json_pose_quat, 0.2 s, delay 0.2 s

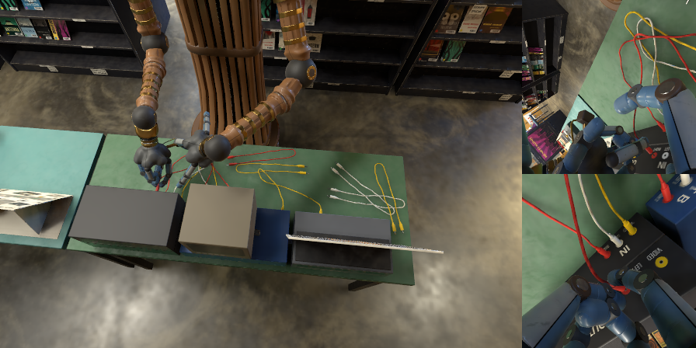R 675 -141 932, 50 1 -87, 87 2 50, 0, tips 0 17 153, 11 0 179, 0 -24 111, -10 0 179. L 553 -11 1009, -36 -53 -77, 3 81 -58, 25, tips 0 22 163, 145 0 158, 0 -22 163, -146 0 157. Base. Camera 1104 346 2061, -41 -7 -91, -11 99 -3
{"right": {"position": [0.675, -0.141, 0.932], "rotation": [0.181, 0.677, 0.689, 0.185], "gripper": 0.000, "thumb": [0.000, 0.017, 0.153], "index": [0.011, 0.000, 0.179], "middle": [0.000, -0.024, 0.111], "ring": [-0.010, 0.000, 0.179]}, "left": {"position": [0.553, -0.011, 1.009], "rotation": [0.169, -0.072, -0.937, 0.298], "gripper": 0.025, "thumb": [0.000, 0.022, 0.163], "index": [0.145, 0.000, 0.158], "middle": [0.000, -0.022, 0.163], "ring": [-0.146, 0.000, 0.157]}, "base": [0.000, 0.000, 0.000]}

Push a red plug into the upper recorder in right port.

{"right": {"position": [0.679, -0.140, 0.933], "thumb": [0.000, 0.019, 0.151], "index": [-0.005, 0.000, 0.169], "middle": [0.000, -0.026, 0.113], "ring": [0.005, 0.000, 0.169]}, "left": {"position": [0.553, -0.012, 1.009], "index": [0.146, 0.000, 0.158], "ring": [-0.145, 0.000, 0.158]}}
